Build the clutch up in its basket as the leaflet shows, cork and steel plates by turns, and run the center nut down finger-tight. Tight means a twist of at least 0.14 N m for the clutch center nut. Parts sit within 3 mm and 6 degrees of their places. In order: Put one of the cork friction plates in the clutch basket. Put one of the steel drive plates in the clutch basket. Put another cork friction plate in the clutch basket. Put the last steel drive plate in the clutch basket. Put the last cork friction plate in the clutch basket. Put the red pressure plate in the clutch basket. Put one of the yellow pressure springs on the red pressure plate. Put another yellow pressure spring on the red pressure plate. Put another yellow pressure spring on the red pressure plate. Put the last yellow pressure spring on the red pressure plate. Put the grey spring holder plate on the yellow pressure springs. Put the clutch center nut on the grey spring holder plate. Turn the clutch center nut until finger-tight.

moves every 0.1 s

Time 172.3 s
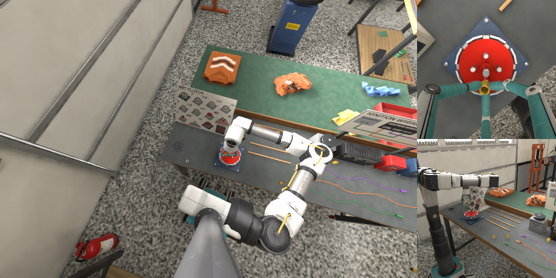C569 R529749321500600500498500400012t500485699i509505699m489505699e613668293

hold
R499501499
R499502498
R500505497
R499508498i490489495m512487494
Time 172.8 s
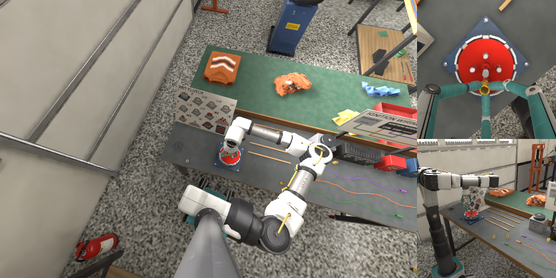C569 R529749321500600500498500400012t500485699i509505699m489505699e613668293

R499512498
R498515499
R498517499
R499517500
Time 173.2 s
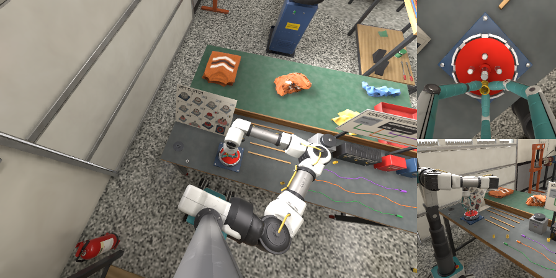C569 R529754320500600500498500400013t500485699i509504699m489505699e613671293

R499514500
R499511500
hold
hold
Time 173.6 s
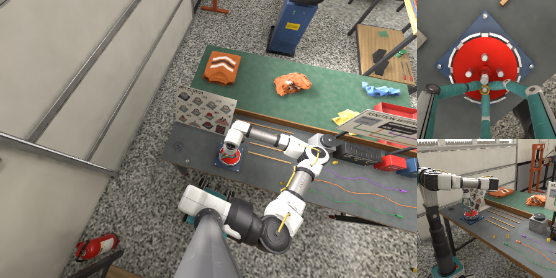C569 R530758321500600500498500400013t500485699i509504699m489505699e612673293

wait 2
Rt500508498i495495498m506494498
Rt500499500i500500501m500500501
Ri501500500m499500500
Rt500498500i501500500m499500500
Rt500498500i502501499m498501499
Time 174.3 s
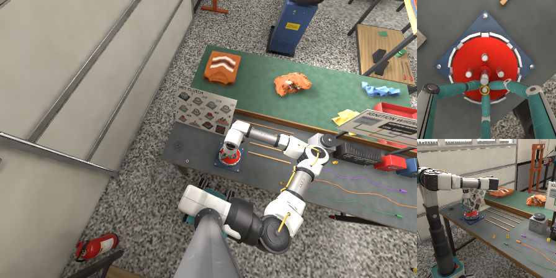C569 R530758321500600500498500400016t500482699i511505699m487506699e612673293

Rt500498500i503501500m498501500
Rt500498500m498501500
Rt500499500i505503500m497502500
Rt500501500i504503500m497502500
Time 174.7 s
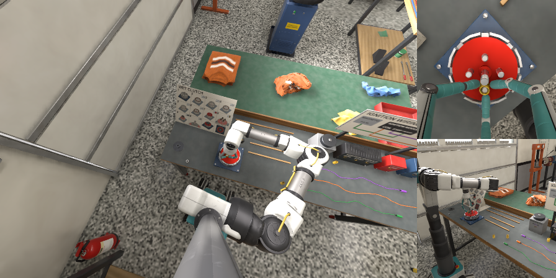C569 R530758321500600500498500400022t500480699i514507699m485507699e612673293

Rt500501500m498502500
hold
Rt500499500i500501500
Rm500501500
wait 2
R499494499
R499487499
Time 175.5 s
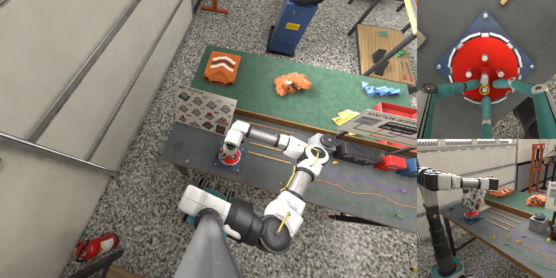C569 R530758321500600500498500400026t500480699i517510699m483510699e612673293

R499476499500499500500
R500467499500497500500
R508458495500495500500
R519455490500492500500
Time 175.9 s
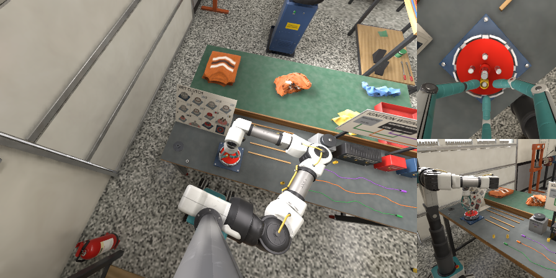C569 R530750320500600500500500400026t500480699i517510699m483510699e614669292

R535466482500491500500
R549483476500490500500e544484452
R559500472500490500500e546491441
R563509470500490500500
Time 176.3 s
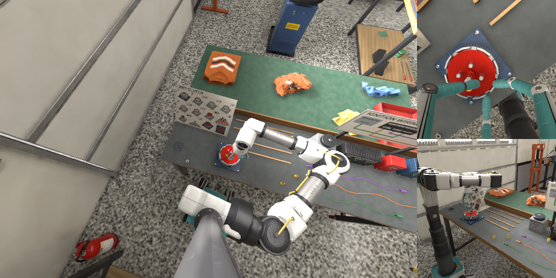C569 R543742315500600501510501401027t500480699i517510699m483510699e625663281

R564514470499490499500
R563516469499490499500
R563516470499490499500
R563516469500490500500
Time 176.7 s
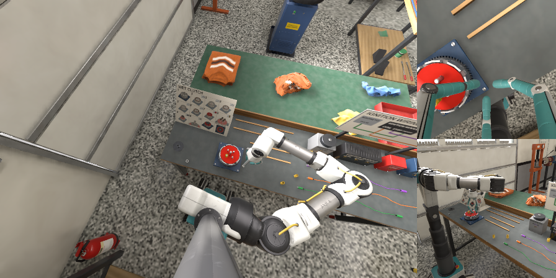C569 R562747306500600500520500402027t500480699i517510699m483510699e637663260

R564516469500490500500
R564516469500490500500e518494416
R564516469500490499500
R563516470500491499500
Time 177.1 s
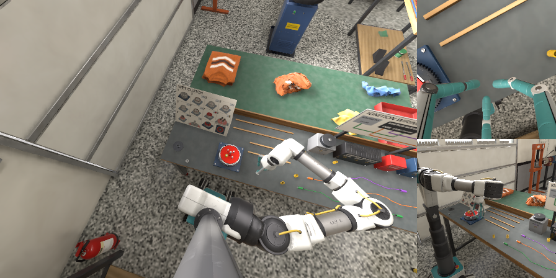C569 R582752297499600500531500405027t500480699i517510699m483510699e643662235

R563516470500491499500
R564516470500491499500
R563516470500490500500
R562516470500490500500
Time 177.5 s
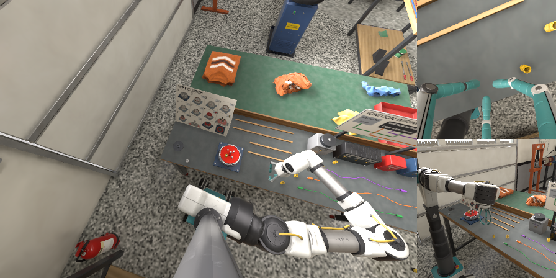C569 R601757288500600500540500408027t500480699i517510699m483510699e643661214

R556514473500491500500
R548512476500493499500
R537509482
R527506487
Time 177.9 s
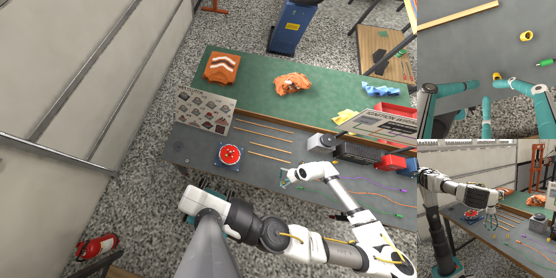C569 R617762281499600500547500412027t500480699i517510699m483510699e640660201

R516503492
hold
hold
hold
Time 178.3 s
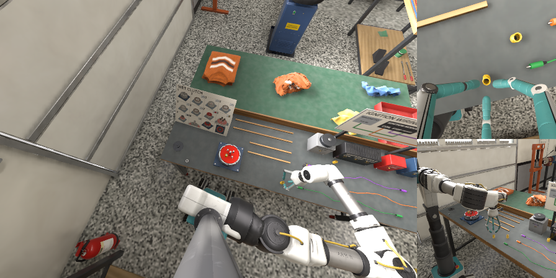C569 R621763279500600500548500412027t500480699i517510699m483510699e639659198

hold
R499503499
R499508499
R499516499
R499521500
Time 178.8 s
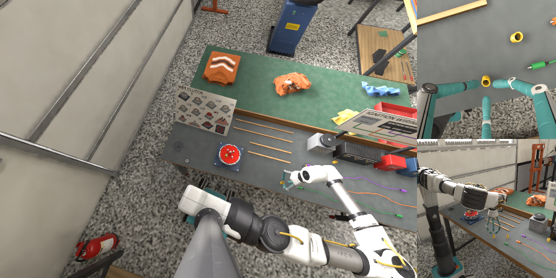C569 R621766279500600500548500412027t500480699i517510699m483510699e640660199

R499523500
R499522500
R499518499
R498513499
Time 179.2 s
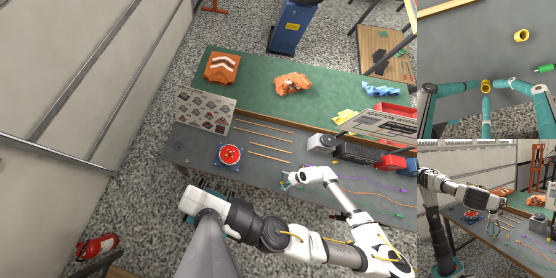C569 R621772279500600500548500412027t500480699i517510699m483510699e640661201

hold
hold
R499500500
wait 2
Rt500504500i496498500m504498500
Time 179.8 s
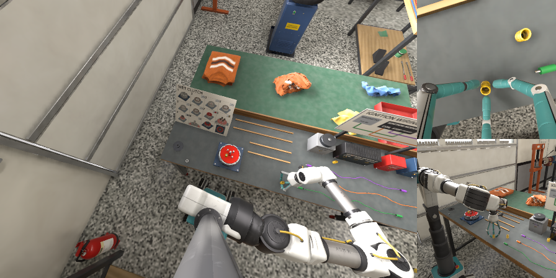C569 R621774279500600500548500412027t500480699i517510699m483510699e640662202

hold
Rt500504500
Rt500504500i496498500m504498500
Rt500504500i497498500m503498500
Rt500500501i496498500m499500500
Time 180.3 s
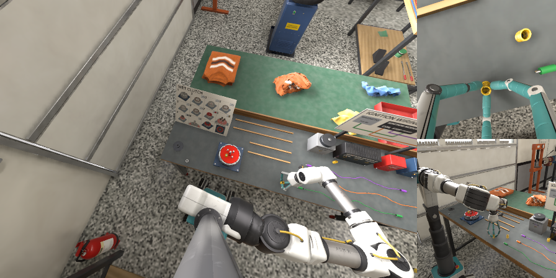C569 R622774279500600500548500412016t500485699i512507699m488508700e640662202

Rt500502499i496498498m504497498
Rt500508497i490494496m511493496
Rt500510496i490494495m514493495
Ri490494496m512493496
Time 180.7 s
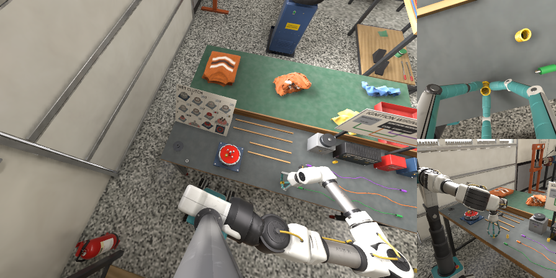C569 R622774279500600500548500412014t500486699i510506699m488507699e640662202

hold
Rm512492495
Ri489493496
Rt500509497m513491495
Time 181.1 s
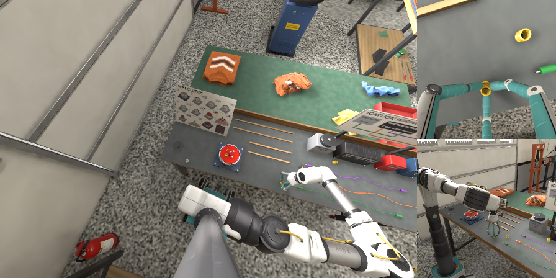C569 R622774279500600500548500412013t500487699i510506699m488507699e640662202

Ri488493495
Rt500510497
Ri487493495
Rm514491494
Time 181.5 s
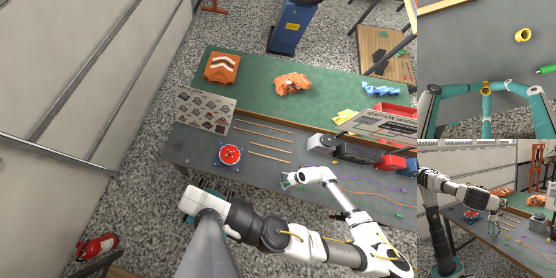C569 R622774279500600500548500412013t500487699i510506699m488507699e640662202

Rm514490494
Rt500511497i487492495m515490494
hold
Rt500512496i486492495
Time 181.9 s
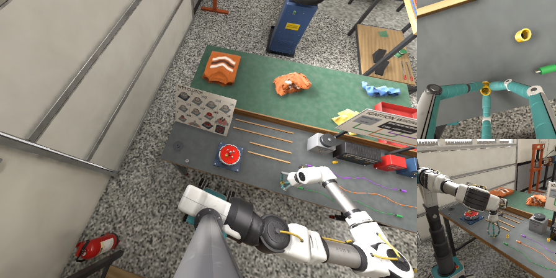C569 R622774279500600500548500412013t500487699i510506699m488507699e640662202

Ri486492494m516490493
hold
R498496499i485491494m516489493
R498492499
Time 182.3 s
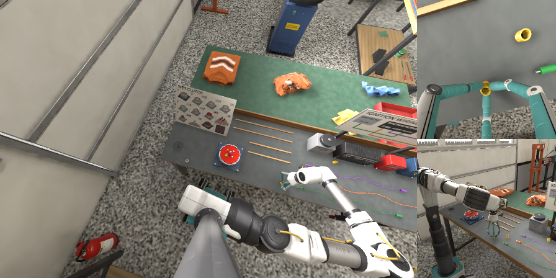C569 R621774279500600500548500412013t500487699i510506699m489507699e640662202

R496485501
R492477503
R482472509
R469472517
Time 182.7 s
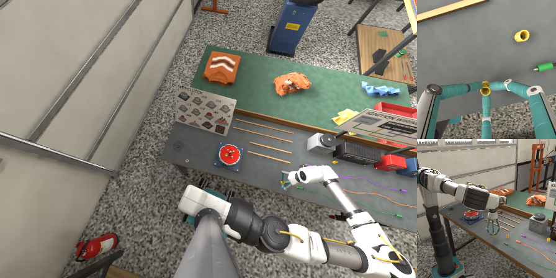C569 R620769280500600500548500412013t500487699i510506699m488507699e640661201

R456474525e507498530
R447477530e507501544
R442477533
R439478533
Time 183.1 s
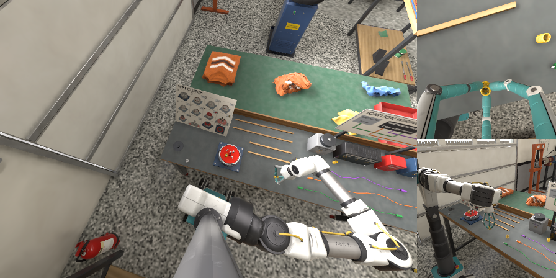C569 R608762287500600500548500412013t500487699i510506699m488507699e642661212

R438478533
R437479534
R438479534e494502569
R438479534e491499570
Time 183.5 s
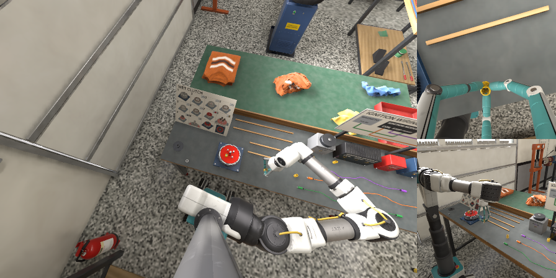C569 R588755299500600500548500412013t500487699i510506699m488507699e643663233

R438478534
R438478534
R437478534
R437479534
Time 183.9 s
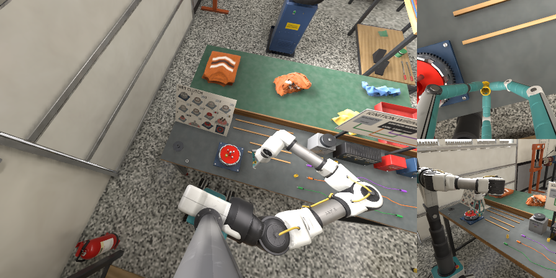C569 R570749309500600500548500412013t500487699i510506699m488507699e638662255

R437479534
R437479534
R438479534e462492562
R438479534e460492558
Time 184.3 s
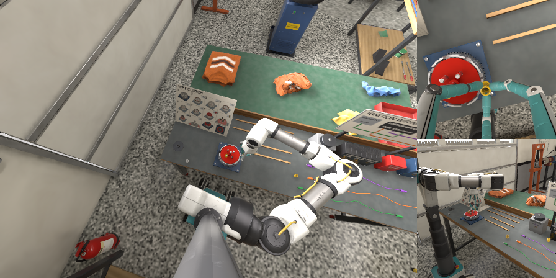C569 R552743319500600500548500412013t500487699i510506699m488507699e628662276

R440483533
R444493530
R455506523
R471520514
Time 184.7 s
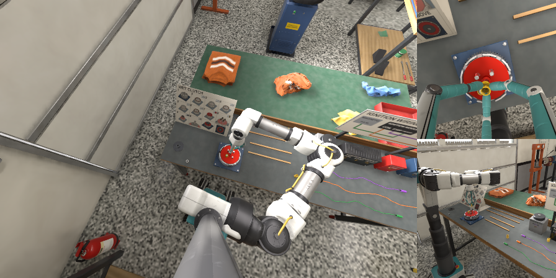C569 R536740329500600499548499412013t500487699i510506699m488507699e615661292

R485526507
R494525501i487490494
R498518500
hold
